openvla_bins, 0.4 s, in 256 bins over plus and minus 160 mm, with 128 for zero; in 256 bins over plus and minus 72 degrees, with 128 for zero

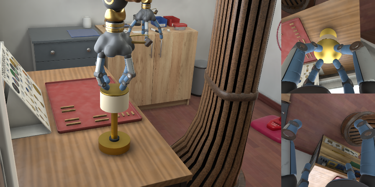R 26 -375 2049, -4 91 42, 9 42 -90, 195, tips 0 -110 179, 109 0 179, 0 109 179, -109 0 179. L -89 -37 1070, -4 91 42, 76 30 -57, 53, tips 0 37 178, 36 0 177, 0 -35 177, -36 0 177. Base. Camera 681, 4 -91 -42

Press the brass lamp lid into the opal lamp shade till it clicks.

128 128 128 128 128 128 255 128 128 128 128 128 128 128 128 128 128 128 128 128 133 130 128 128 128 78 128 128 128 128 128 128 128 128 128 128 128 128 128 128 128
